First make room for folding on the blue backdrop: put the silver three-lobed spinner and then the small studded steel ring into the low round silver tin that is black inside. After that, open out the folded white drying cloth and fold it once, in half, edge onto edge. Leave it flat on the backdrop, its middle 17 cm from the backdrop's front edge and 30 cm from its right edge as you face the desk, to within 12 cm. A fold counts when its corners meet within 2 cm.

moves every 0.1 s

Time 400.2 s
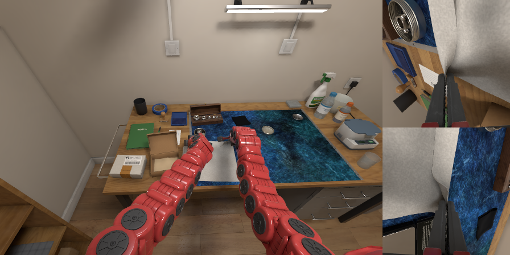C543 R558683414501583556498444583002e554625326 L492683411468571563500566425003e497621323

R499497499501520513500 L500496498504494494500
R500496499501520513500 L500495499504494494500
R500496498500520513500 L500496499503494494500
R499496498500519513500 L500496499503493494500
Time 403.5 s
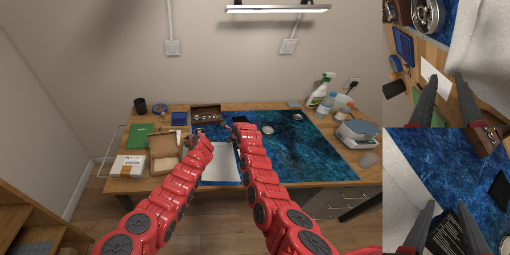C543 R559681419501583556560455566040e556620330 L493681412469570565523571434030e498623321

R503482504 L507499516505516502500
R501480501 L509498519506518501500
R500485499 L509497519507519501500
R500491498 L509495519507518501500
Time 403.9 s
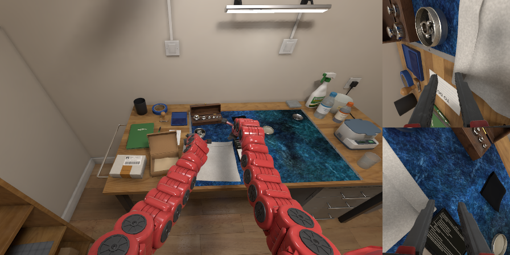C543 R560675420501583556561455565040e557617331 L496682418481566573509575435030e494626321

L506491513505514501500
L504486507503508500500
L500481499501501499500
L498480494499496499500
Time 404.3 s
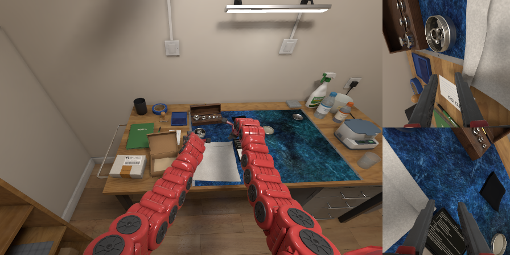C543 R560675420501583556560455566040e557617331 L497677420487563577504577437030e490627321

L497486493
hold
hold
hold
hold
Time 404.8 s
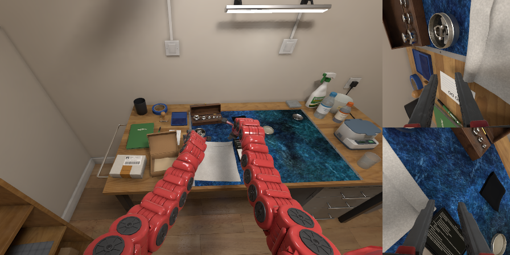C543 R560675420501583556560455566040e557617331 L497675419485564575506577436030e491626320

hold
hold
L500498499
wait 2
L504494488493502499540
L508490476486505498500
L512485466480508498500e494475502
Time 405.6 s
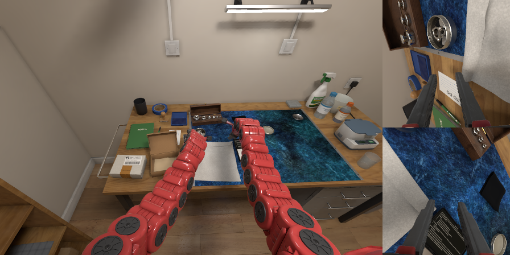C543 R560675420501583556561455566040e557617331 L497674418486566573505574433032e491625319

L514485461478509497500e493470505
L515487459476509498500
L516492457476508498500
L519499454475507498500
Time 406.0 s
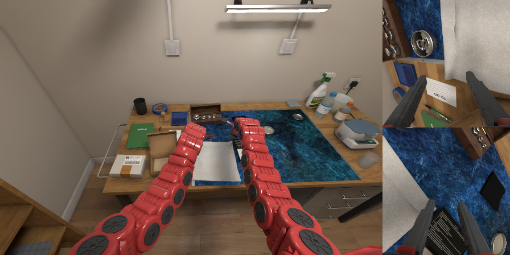C543 R560675420501583556561455566040e557617331 L502670406494582557500557418070e490617319

L521508450475506498500
L524517446475505499500
L526523443474505499500
L527526441474505500500
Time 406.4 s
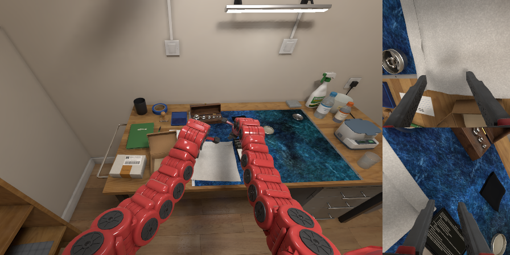C543 R560675420501583556560455566040e557617331 L510675388499595530495530405070e491611321

L526526443475504499500
L521524453479503500500
L515522465484502500500
L507520480489501500500
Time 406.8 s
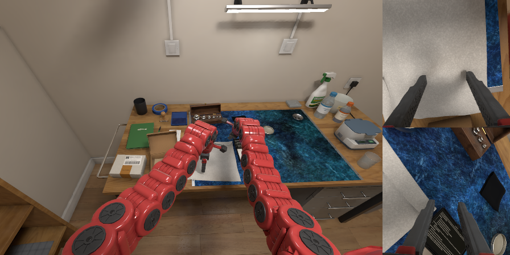C543 R560675420501583556561455566040e557617331 L518683373500600507491507401070e493607325

L503519489493500500500
L501513491496498500500e505489508
R499499498500499499520 L501507485498497500500e499495502
R497499493499493495500 L502500483500496500500e494498494
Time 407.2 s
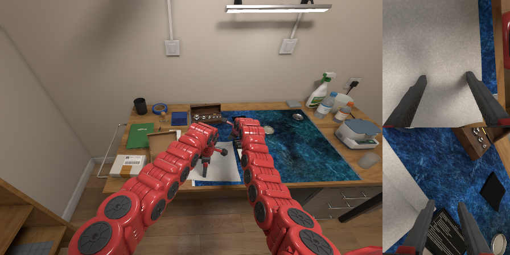C543 R560675420501583556560455566043e557617331 L519688369500600500492500400069e495603328

R495500487498487491500 L501498480500496500500e492503491
R494501483498482488500 L499489484e490498490
R494501482498481488500e495507490 L497480489
R496503486498486491500e497504493 L497479495501499499500e491496495
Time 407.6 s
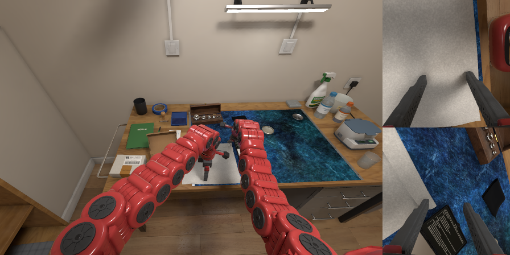C543 R559675416501584555544450575060e554620328 L519686364499600500496500400070e492602325

R498499492499492495500 L498485498e497506495
Le503517494
Le506520494
Le508519494
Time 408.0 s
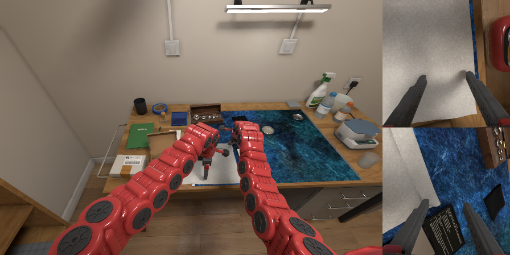C543 R559676414501584554536449578060e554621327 L519683364500600501496501400070e492605322

L498499499e509518495
R499498499 L499500498e509516495
R499499498500499499500 L496499497500500501462e508514495
R497499494499494496500 L486498493501502501500e501516486
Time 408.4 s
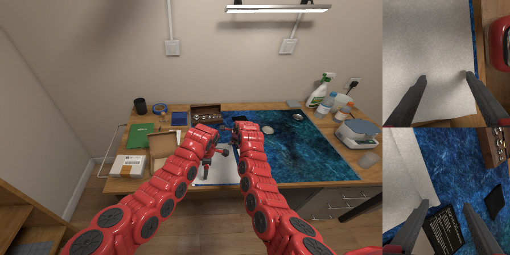C543 R559676414501584554536449578060e554621327 L519683364500600501496501400070e494611320

R496500488498487492500 L472496486502504500500e497521475
R495501483497482489500 L458494480503505500500
R494503480497480487500 L451494476503505499500
R494503480497479487500 L447495473502504500500
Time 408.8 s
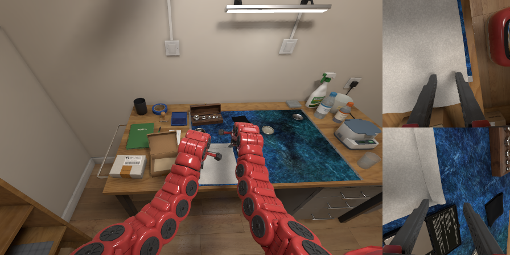C543 R558677410501585552517449584060e552623324 L509681359501600504491504400032e495619309

R494501481498480487500 L448496475502504500500
R496501485498485490500 L460498480
R497501491 L477499488
L490499495
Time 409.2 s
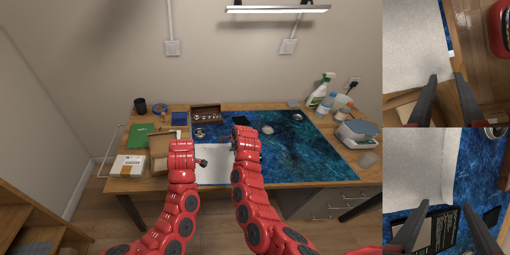C543 R556677405502586551495449586060e548626321 L495681352503600506488506401032e496622300

hold
hold
hold
R500507506497500500490
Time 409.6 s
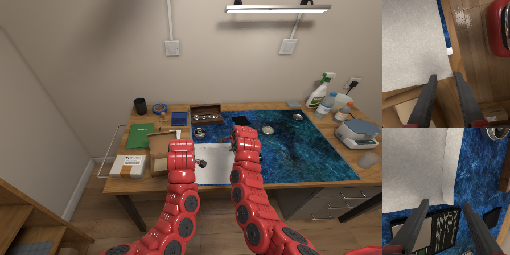C543 R556678405502586550495450586060e548626321 L494681352501600505488505401032e496622300

R501515512495500500500
R502520517494500500500
R502519516494500500500
R501511517
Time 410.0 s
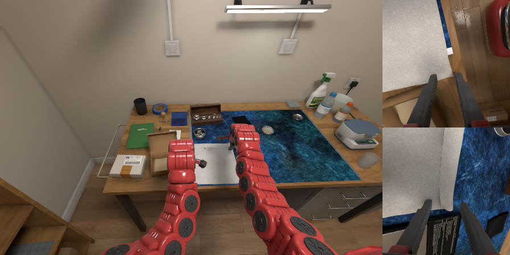C543 R556684410503589545494455589050e554620328 L494681352501600505488505401032e496622300

R501503517499500501500
R499498518504498500500
R498496521508496498510
R494493523514493496500
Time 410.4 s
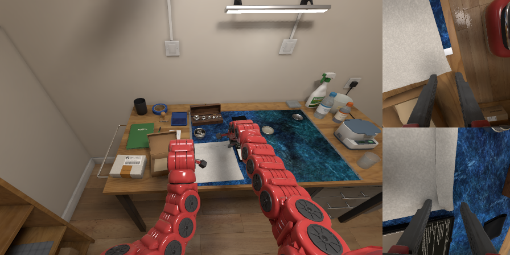C543 R557684416502589546493454588052e557610336 L495681352501600505488505401032e496622300

R491491523516491494500
R484492519515489494500e493517489
R477492512512487493519e492510492
R472493506508486493500e491503496
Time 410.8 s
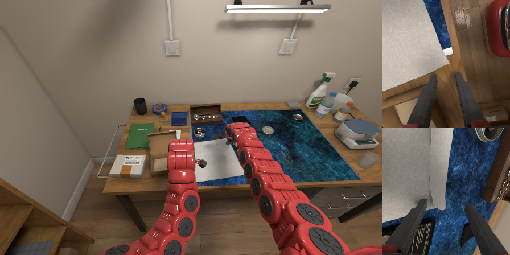C543 R553681423502580560480442579074e555614333 L494681352501600505488505401032e496622300

R468497501505486493500
R468498501504486494500
R470497501504487494500
R478497500503490496500
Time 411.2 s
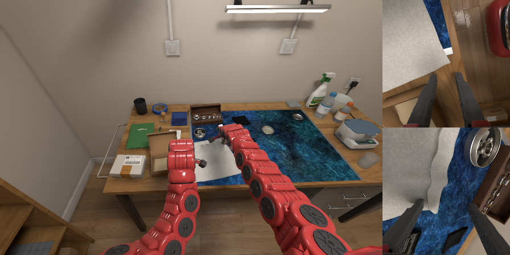C543 R543680424499577564464440572078e552614332 L494681352501600505488505401032e496622300

hold
hold
hold
hold
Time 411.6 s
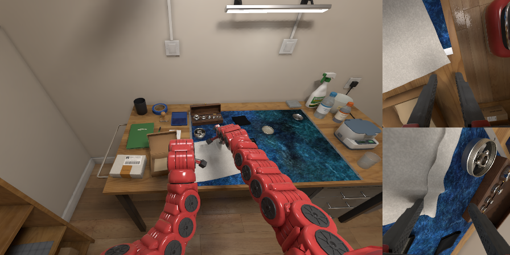C543 R540680424497576565459440569079e551614332 L494681352501600505488505401032e496622300

R500490491499500500500 L502500500500493500507
R502481482498499499461e506495485 L505501501499486500500
R508476471495497498500e514488482 L507502501499479499500
R514479465491494496500e520477486 L508501501499477499500
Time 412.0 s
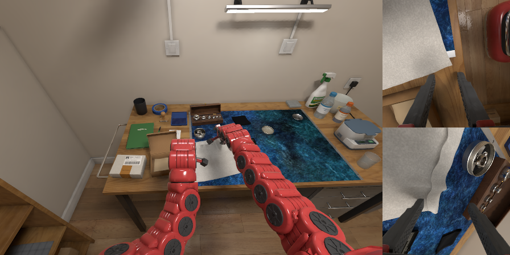C543 R541676419497578563458442570071e552613327 L496681352501600504499504400039e496621301

R521485459486491494500 L507501501499476499500
R525490456483488493500 L507501502499477499500
R527494453481487493500 L505501501499484499500
R527496452480486493500 L502501500500491499500
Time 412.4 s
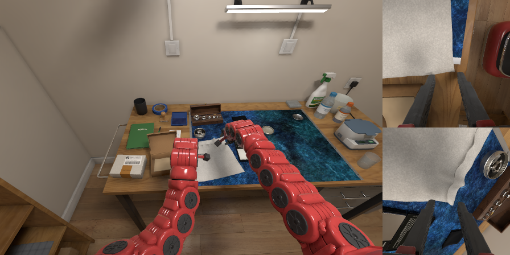C543 R548673407497586550447456572040e561604324 L498682353500600503525503403039e495621303

R527498452480486493500
R526500452480486493500
R524504452480485494500
R523508452480484494500
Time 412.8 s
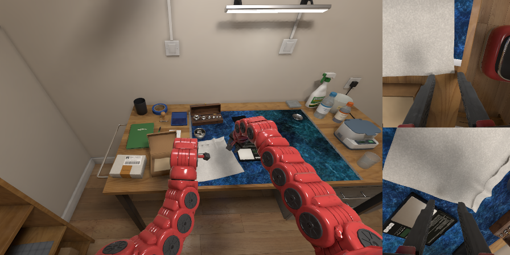C543 R557673392498595531433476570040e567598322 L498682353501600504527503404039e495621303

R523512453481483495500 L500499499
R521515453482483496500
R521517453482482496500
R519517455483483497500
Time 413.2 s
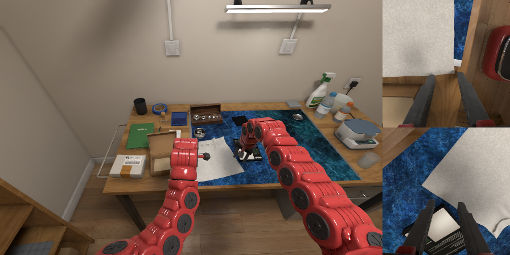C543 R564678377499599511420492559040e572597321 L498682353501600504527503404039e495621303

R513511468488488498500
R506506481493493499500
R502501492
hold
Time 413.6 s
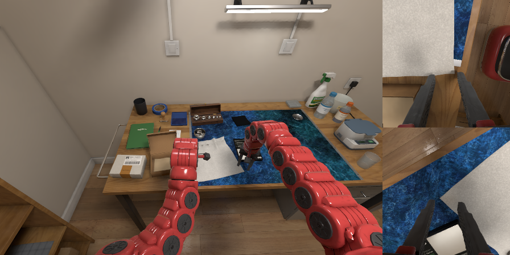C543 R568681369500600501414499550040e573597321 L498682353501600504527503404039e495621303

hold
hold
R498508499500498501500 L499506500499500501500
R497517500501495502500 L499514500
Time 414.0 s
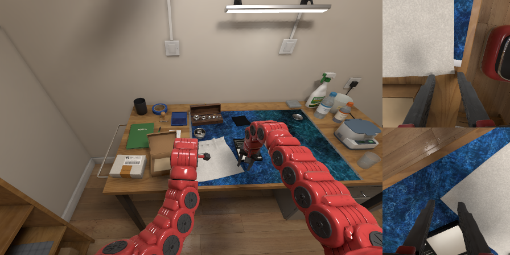C543 R568682369499600501413499550040e574597322 L498683354500600503527503404039e495622303

R497522500 L499519501
R497520499501496501500 L499518500
R498512499 L499511499500500500500
R499504499501499500492 L499505499500500500493
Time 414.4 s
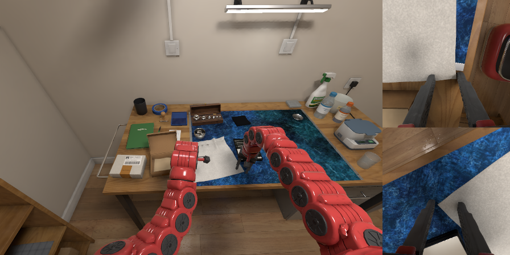C543 R567689369498600501411498546039e574601322 L498689354500600502527502404039e493624304

R498500500 L499500501
R497500501500500500485 L499499503500500500490
R495500501 L498499504500500500490
R496500501500501499490 L498499504500500500490
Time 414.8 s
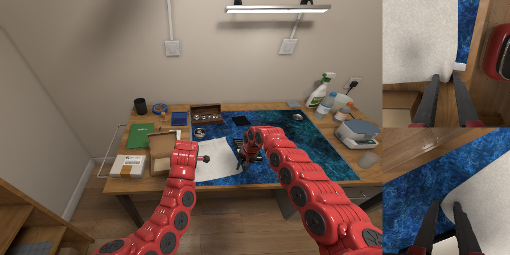C543 R566689370497600501411497545018e573601323 L498689355499600502527502404019e493624305

R496500501500501499490 L498499505
R497500501 L498499504501500500497
R497500501500500500503 L498499503
hold
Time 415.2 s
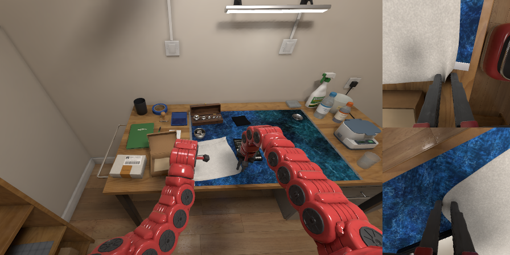C543 R565689371498600501411498546014e572601323 L498689356499600502527503404015e492624306

L499499501500500500500
hold
hold
L499499499500500500503
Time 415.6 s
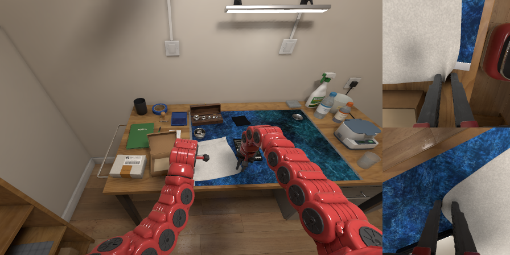C543 R565689371498600501411497546017e572601323 L498689357499600502527502404015e491624306

hold
hold
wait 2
L500499500500500500497
R498500500500500499491 L500499501500500500491
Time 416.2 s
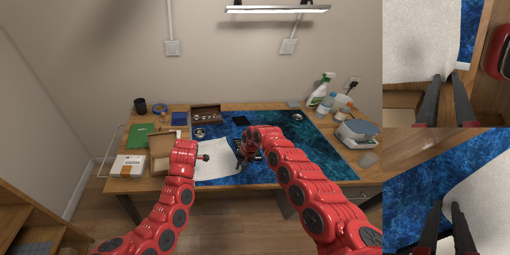C543 R565689371498600501411497546017e572601323 L498689356499600502527502404017e491624306

R497500500499500498491 L499499502498500499491
R496499501 L499498502498500499497
R496499501499500498497 L498498502e489493510
R495499501 L499499501499500500495e491493506
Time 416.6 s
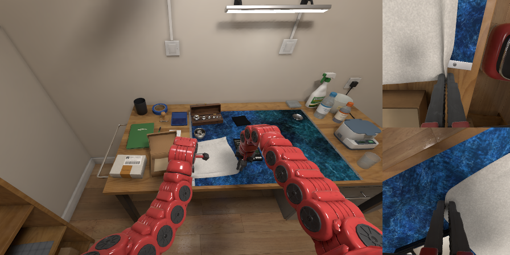C543 R564688371499600500411499546002e571601324 L498688357500600501527501404003e490623308

R496499501 L498499501
hold
hold
R499495500 L499495499
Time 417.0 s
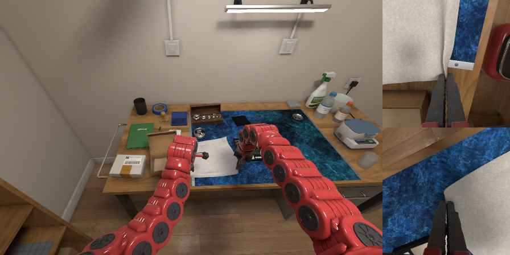C543 R563688371500600500411500546002e570601325 L497688358500600500527500404002e488621309

R499488500502500500500 L499487500501500500500
R499480501 L499480501502500500500
R499475501503500500500 L499476501503500500500
R499478501 L499478501503500500500
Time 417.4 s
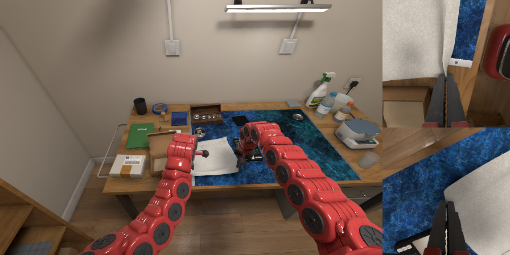C543 R563683372500600502411499546002e570598323 L497683358500600502527502404002e489619308

R498486500502500500500
hold
hold
L500499499
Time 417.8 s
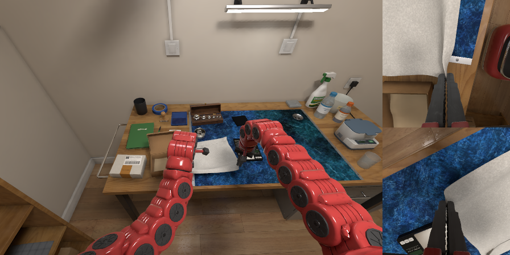C543 R563680372500600504411498546002e570597322 L497680359500600503527503404002e490617308

hold
hold
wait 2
R499483508502503500500 L498484512502503500500
R498467518504505499500 L497470525504505500500
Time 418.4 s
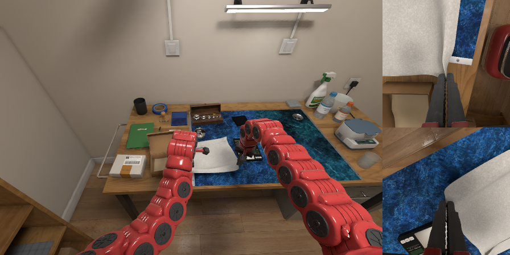C543 R563678373500600505412498547002e570596322 L497678360500600504526504403002e490617308

R497453527506507499500 L495457537506507501500
R495449531507507499500 L494452542508507500500e474462532
R496450532508507500500 L494452542509506500500e472459528
R495449533509506500500 L495452542510506499500e471457526
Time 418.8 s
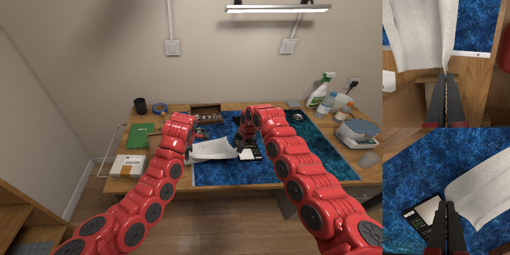C543 R561663383501599512416494553002e568591325 L496664374499599512518512402002e483606318

R495450534510506500500 L495451542511506499500e472455525
R495450535510506500500 L494452543512506499500e472453523
R494451536510506500500 L494453543512506499500e478457522
R495452536510505500500 L494453545513505498500e484464520
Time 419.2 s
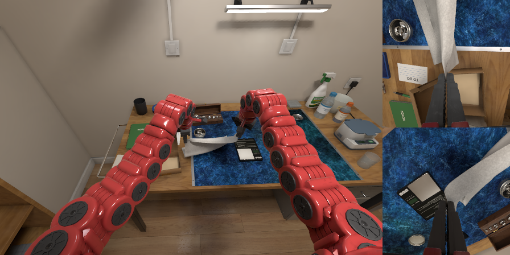C543 R560649393502598521419489557002e566585329 L494651386500597522513522403002e475591325

R494453538511505500500 L495454545513505498500e490470518
R495453538512504500500 L494454547514505498500e491470517
R494454537512504500500 L495456545514505498500
R495455534511504500500 L495456542514504498500
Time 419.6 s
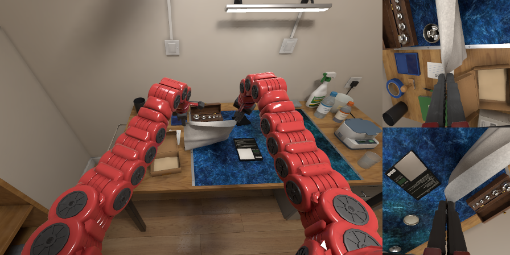C543 R558633407503594534422481560002e563576333 L492635403504593537508536407002e471580331

R496458527510503499500e493479509 L496459534512503499500e498479509
R498462520509502499500e490488508 L498461525510502499500
R498474510 L500472514507501499500
L500484506
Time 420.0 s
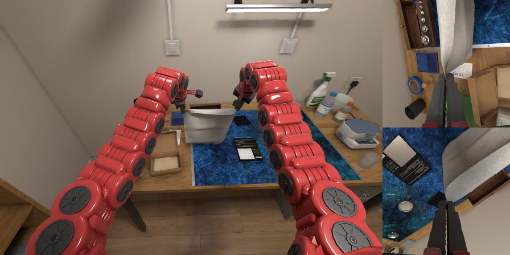C543 R557621413504591542423476559002e560570336 L492624411506589546506545411002e471573333

R500494500
hold
hold
hold
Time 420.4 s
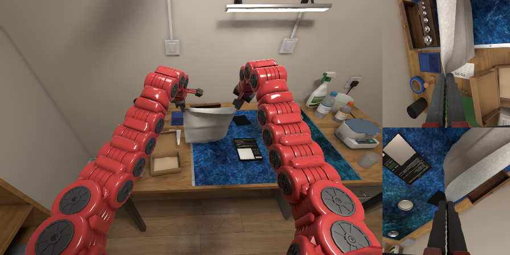C543 R558621414504591542423476559002e560570336 L492623411506588547506546412002e471573333

hold
L498499498
hold
hold
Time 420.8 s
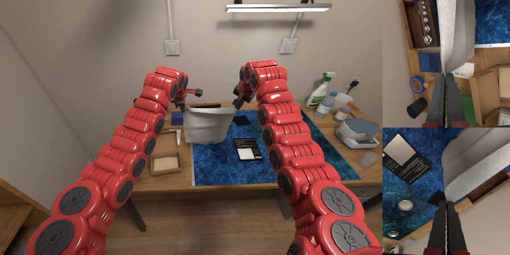C543 R558621414504591542423476559002e560570336 L491623411506588547506546412002e471574333

hold
hold
hold
hold
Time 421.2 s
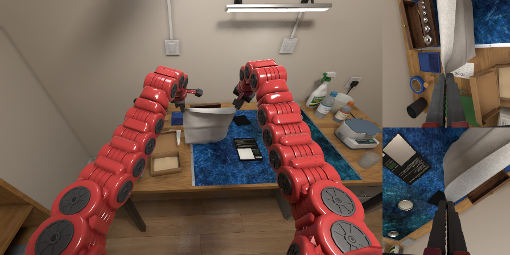C543 R558621414504591542423476559002e560570336 L491623411506588547506546412002e471574333

hold
hold
hold
hold
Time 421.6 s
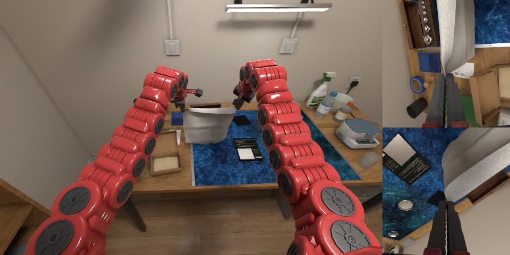C543 R558621414504591542423476559002e560570336 L491623411506588547506546412002e471574333

hold
hold
hold
hold
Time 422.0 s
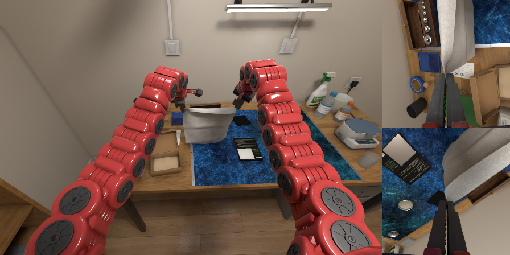C543 R558621413504591542423476559002e560570336 L491623411506588547506546412002e471574333

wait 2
R500501496499500500500 L500501496
R500515485495500500500 L500514485495500501500
R501530471491500501500 L500529472490500502500
R501543459488500501500 L501542461487500503500
